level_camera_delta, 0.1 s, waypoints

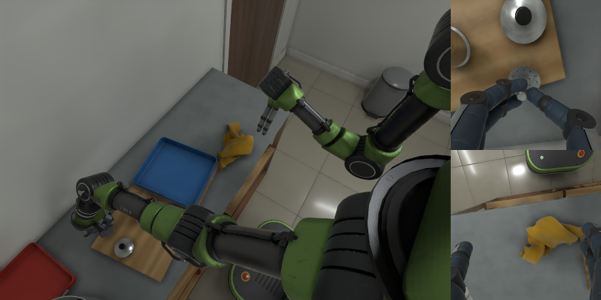R 207 756 609, 0 100 0, -59 0 -81, 126, tips 0 -75 146, 12 74 147, -12 74 147. L -380 895 232, -1 100 0, -73 -1 -69, 1, tips 0 9 145, 12 -7 146, -12 -11 146. Base. Camera 978, 3 85 52, 100 -4 0

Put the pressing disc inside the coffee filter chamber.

R501499500 L520393509500500500499t500496498i500504499m500504499 B501500500
